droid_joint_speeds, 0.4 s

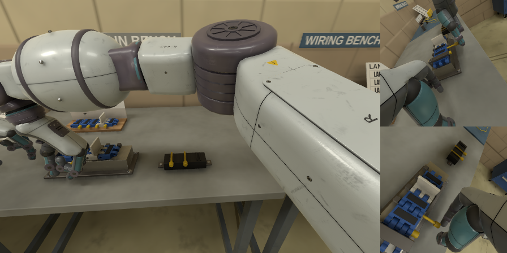R joints 142 -12 -97 75 110 -99 172, 618 339 912, -8 37 -92, 2 -93 -37, 5, tips 21 40 153, 23 76 155, 9 55 92. L joints 139 77 -100 83 126 -77 -69, 700 547 900, 1 1 -100, -32 95 1, 43, tips 21 -14 153, 21 -101 155, 9 -54 93. Torso joints 272. Base. Camera 271 -2 1247, 87 -2 -49, -3 -100 0

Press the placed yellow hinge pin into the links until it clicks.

[0.01, -0.01, 0.01, -0.01, 0.01, -0.01, 0.01, 1.00, 0.000, 0.011, 0.000, 0.003, -0.018, 0.000, 0.000, 0.000, 0.000, 0.00, 0.00, 0.00, 0.00, 0.00, 0.00, 0.00, 0.64, 0.000, 0.000, 0.000, 0.000, 0.000, 0.000, 0.000, 0.000, 0.000, 0.000, 0.000, 0.000, 0.000]
